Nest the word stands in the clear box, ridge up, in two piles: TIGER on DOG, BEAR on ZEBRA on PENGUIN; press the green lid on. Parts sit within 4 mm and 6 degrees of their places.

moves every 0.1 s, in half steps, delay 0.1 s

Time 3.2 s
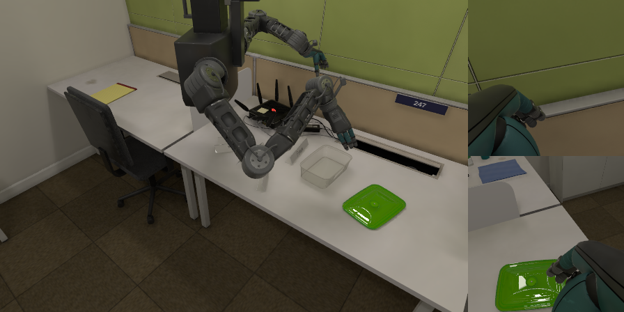C539 R600666493542582540528530409096t515488623i521606624m504606625r487607622e518658439 L599655621541589480447506416096t515512623i521394624m504394625r487393622e513611687

B492487591
B491487591
B490487590
B490488588
B489490586
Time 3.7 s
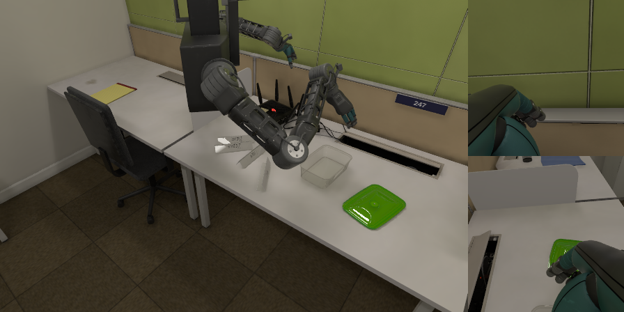C539 R606666526529582550552530420096t515488623i521606624m504606625r487607622e540658450 L569655648545589492473506404096t515512623i521394624m504394625r487393622e473610688

B490491583
B490492579
B490493574
B490495569
B492495563
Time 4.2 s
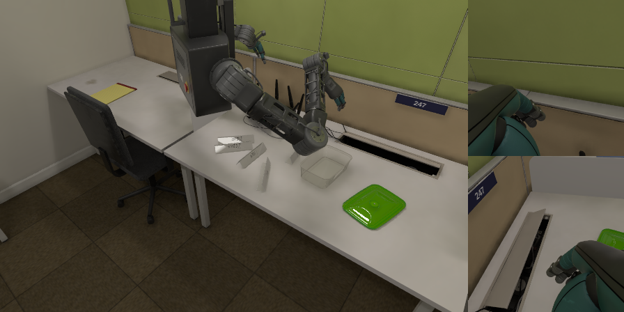C539 R601665563512582556574530440096t515488623i521606624m504606625r487607622e561658473 L528655669545589506503505400096t515512623i521394624m504394625r487393622e421611676

B493496556
B493497549
B494498541
B496498533
B497499525
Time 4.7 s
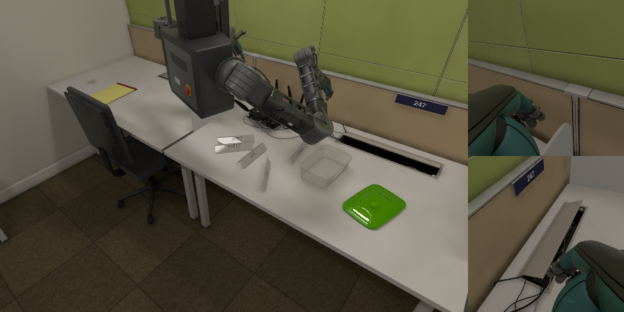C539 R591666584502582558583530454096t515488623i521606624m504606625r487607622e569658487 L501655675543589514521506402096t515512623i521394624m504394625r487393622e396611665

B498500516
B499500508
hold
hold
hold
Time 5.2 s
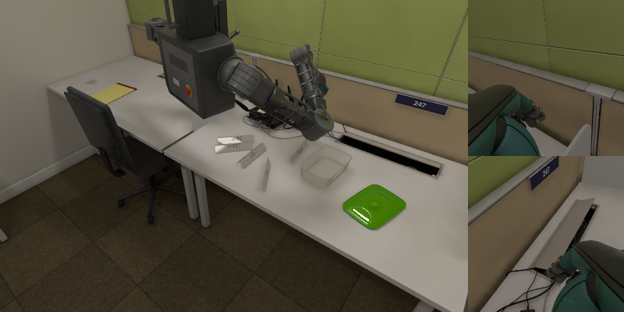C539 R589665589500582558585530457096t515488623i521606624m504606625r487607622e570658490 L495655676542589516525506403096t515512623i521394624m504394625r487393622e392611663

hold
hold
hold
hold
Ri498500500m500488501r500494501
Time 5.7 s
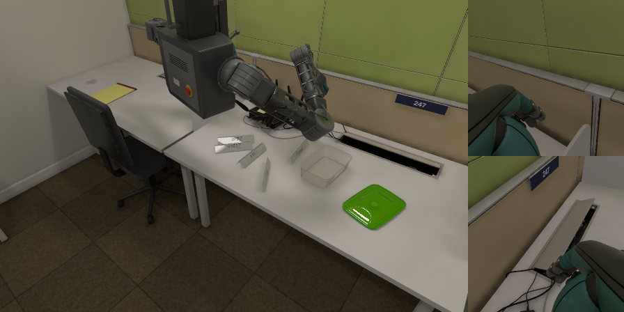C539 R589665589500582558585530457096t515488623i521606624m504606625r487607622e570658490 L496655676542589516525506403096t515512623i521394624m504394625r487393622e392611663

Ri496500500m500457488r500467498
Ri495500500m502442464r502438474
Rm502456455r502445453
Ri498500500m502480465r504470450
Rr501493472
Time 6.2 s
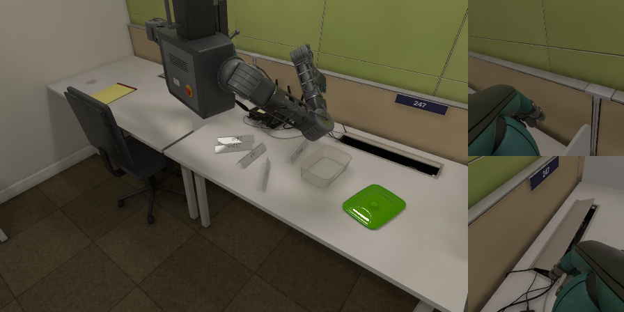C539 R589665589500582558585530457072t515488623i516604624m506546587r490542587e570658490 L496655676542589516525506403096t515512623i521394624m504394625r487393622e392611663

Rm500498493
Rm500500496r500500495
R499504498496494495500t500510501i500490501 L495496510
R496512493490484486500t500512501i500489501 L482492530
R490522486482472474500t500514501i500486501 L466484556501500502500
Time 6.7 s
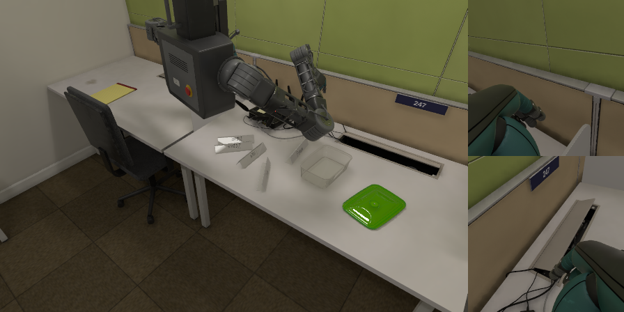C539 R589666588500582557587528459063t515493624i516599625m506544575r490540566e570657489 L495655677542589516524506403096t515512623i521394624m504394625r487393622e391602661

R486532479477458463500t500512500i500487500 L453478576
R485538475473448456500t500513500i500487500 L450476579
R485542471469442457500t500513500i500488500 L457480567499498498500
R483544471469438459500t500512500i500488500e505470430 L470486546
R483546470471434463500t500510500i500488500e503464422 L486494523501500498500
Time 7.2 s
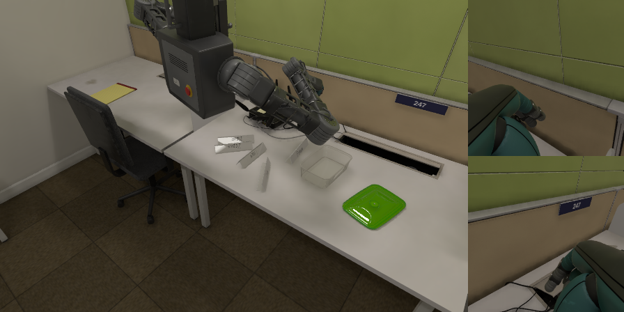C539 R586675582510592539600491496034t515513624i516579625m506544575r490540566e571652474 L485651694542589516525505403096t515512623i521394624m504394625r487393622e385580650

R482546468472432467500t500509500i500490500e498462421
R482548468472430468500t500508500i500496500e494460423 L501500498500500500500
R485548469475430472500t500500499i500498500m500500499
R484548467476428474500t501510498i501487497m500500498r500500498
R484548465475428478500t500502500i500497500m500499500r500499500
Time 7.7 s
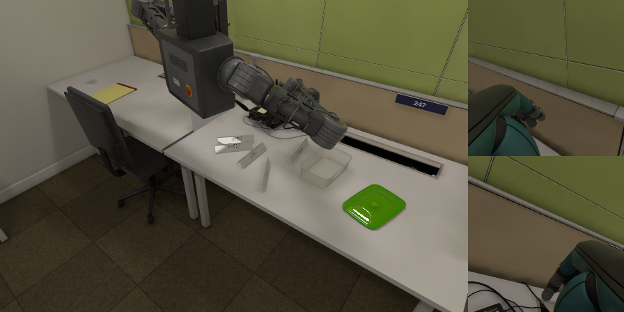C539 R582687574518595525578471556018t515523624i516569625m506544574r490540566e570643456 L484650696542589516525505403096t515512623i521394624m504394625r487393622e385579649

R484550465474426481500t501512498i501490497m500500498r500500499 L500500500
R485550469474426482500t500498501i499503501m500500501r500500501
R485548469472426483500i499505501
R485548469471426485500t499495501
R487546468469426486500
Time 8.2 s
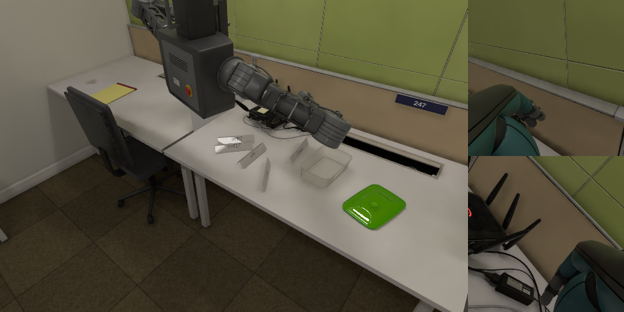C539 R578698566521597516529479593010t516528624i516564625m506544574r490540566e568635447 L484650696542589516525505403096t515512623i521394624m504394625r487393622e385579650

R487546468466428489500e521464517
R485546471462430490500e528470532
R484546473458430491500
R482546474456432492500
R482546474453434495500
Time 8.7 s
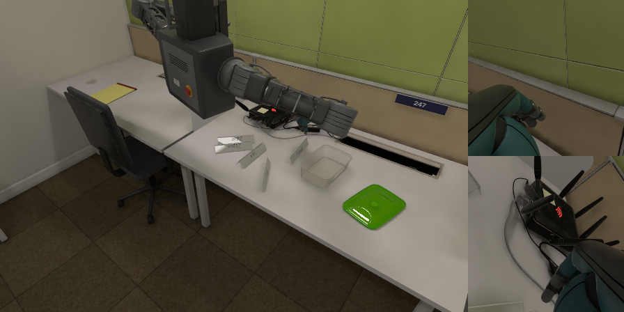C539 R574711557526597498462512592014t515527624i515567625m506544574r490540566e575627455 L484650696542589516525506403096t515512623i521394624m504394625r487393622e385579649

R485544475451438497500
R486538479454446499500
R489528484462458498500
R492520488475474499500
R496510495487488499500
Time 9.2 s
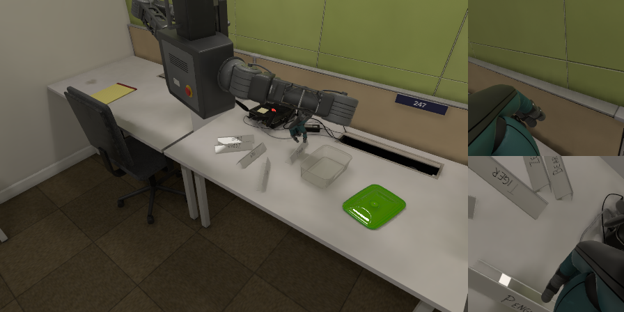C539 R571720551534591478428540556014t515527624i515567625m506544574r490540566e580629470 L484650696542589516525506403096t515512623i521394624m504394625r487393622e385579649

hold
hold
hold
R497518505
R494536508
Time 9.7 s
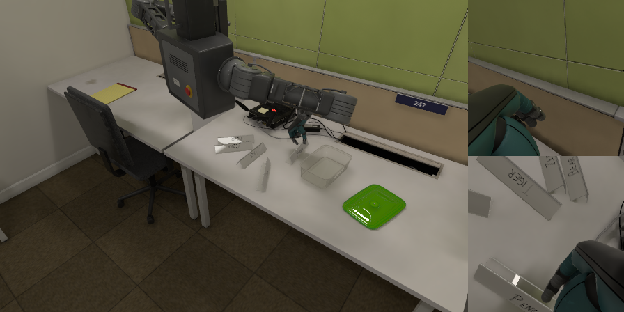C539 R571722550534591476426542553014t515527624i515567625m506544574r490540566e580630472 L484650696542589516525505403096t515512623i521394624m504394625r487393622e384579649

R491546507
R495538504
R501524502
hold
hold
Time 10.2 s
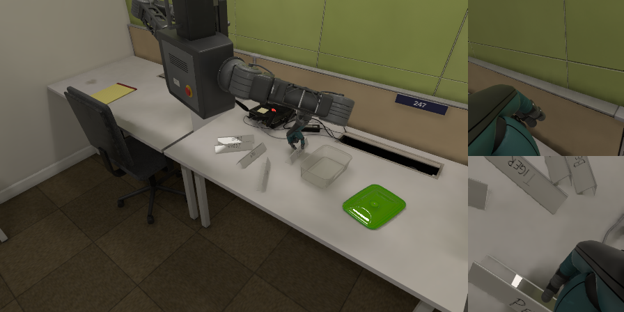C539 R570730551534591475426542553014t515527624i515567625m506544574r490540566e580634475 L484650696542589516525506403096t515512623i521394624m504394625r487393622e384579649

hold
Rt500504500i500496500
hold
Rt500504500i500495500
Rt500503500i500495500
Rt500503500i500495500
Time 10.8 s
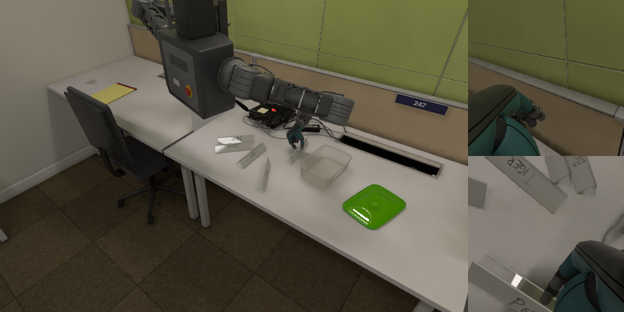C539 R570729552534591476426542553008t515531624i516563625m506544574r490540566e580634474 L484650696542589516525506403096t515512623i521394624m504394625r487393622e384579649

Rt500503500i500495500
Rt500503500i501495500
Rt500503500i501495500
Rt500503500i501495500
Rt499504500i500495499
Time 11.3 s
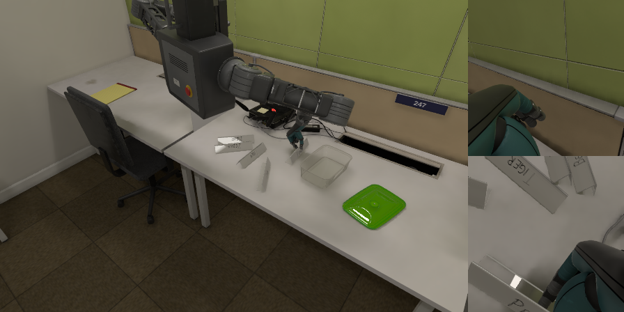C539 R570729552534591476426542553000t515535624i517555626m506544574r490540566e580634474 L484650696542589516525506403096t515512623i521394624m504394625r487393622e384579649

hold
Rt500504500i500498500
Rt501502499i501497499
Rt501506498i501492497m500500497r500500497
hold
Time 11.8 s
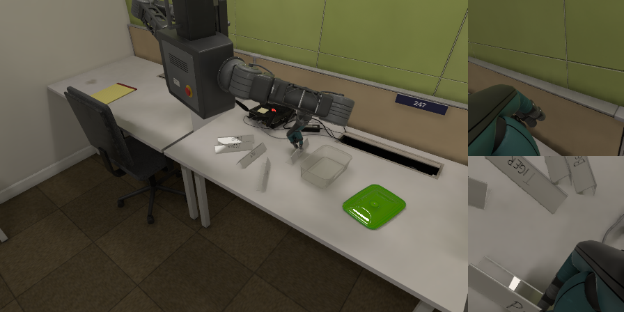C539 R570729552534591476426542553000t515537624i517552625m506544574r490540565e580634474 L484650696542589516525506403096t515512623i521394624m504394625r487393622e384579649

Rt500507498m500500497r500500497
Rm500500497r500500497
Rm500500497
Rt501507498m500500497r500500497
Rm500500497r500501497
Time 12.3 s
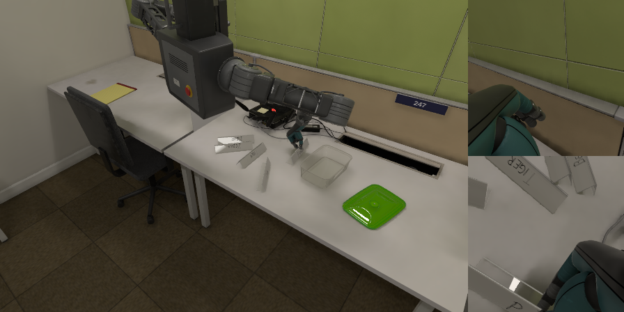C539 R570729552534591476426542553000t515538624i517551625m506544569r490540561e580634474 L484650696542589516525506403096t515512623i521394624m504394625r487393622e384579649

R499496488
R495488468i501493498m500500497e498482471
R491486455493500491500r500501499
R483492457483500476500
R473502479469500459500
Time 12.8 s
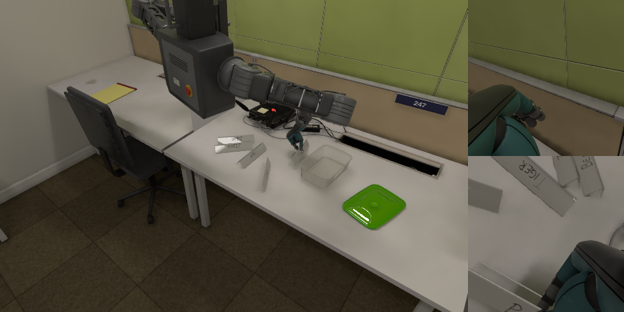C539 R568727544540587471429550550000t515538624i517552626m506544565r490542558e580631471 L484650695542589516525505403096t515512623i521394624m504394625r487393622e385579650

R466506504460500447500
R466506520458500439500
R470508525460500441500
R468514526470500454500
R463520525e477532588
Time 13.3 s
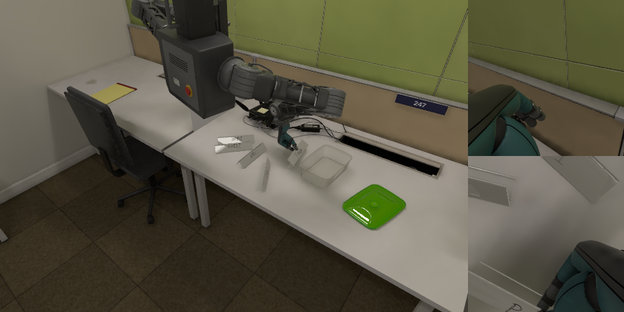C539 R562728546572548449461588528000t515538624i517552626m506544565r490542557e579639499 L484650696542589516525506403096t515512623i521394624m504394625r487393622e385579650

R465524523498500501500
R472526518509500516500
R482522511511500518500
hold
R498506501504500505500
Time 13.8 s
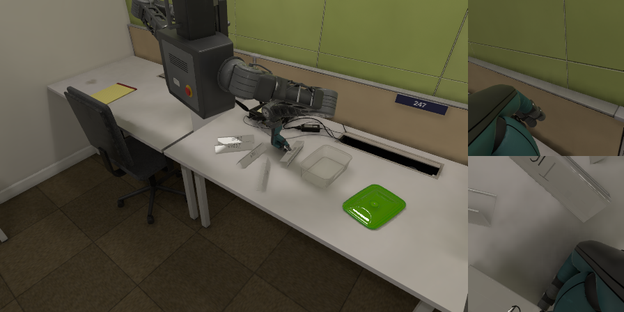C539 R556733550569553451456585531000t515536624i516553626m506544565r490542557e577643503 L484650696542589516525505403096t515512623i521394624m504394625r487393622e385579649

R500502500
hold
Ri501494498m500501499
hold
hold
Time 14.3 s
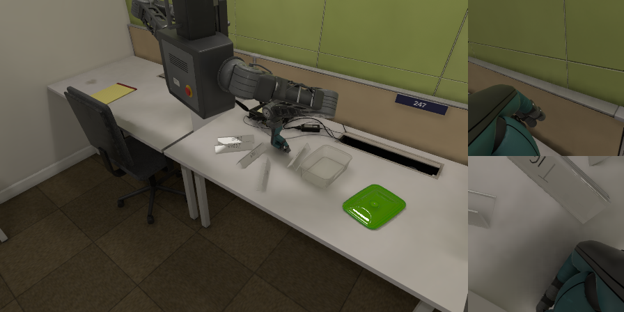C539 R556733550568554451456584531000t515539624i517550625m506544564r490542557e577643503 L484650696542589516525506403096t515512623i521394624m504394625r487393622e385579649

hold
Rt500502499i500499499m500499503r500500502
Rt500496500i499507500m500499507r500499505
Rt500492500i499513500m500499509r500499505
Rt500492501r500499506
Ri499508501
Rm500500502r500499503
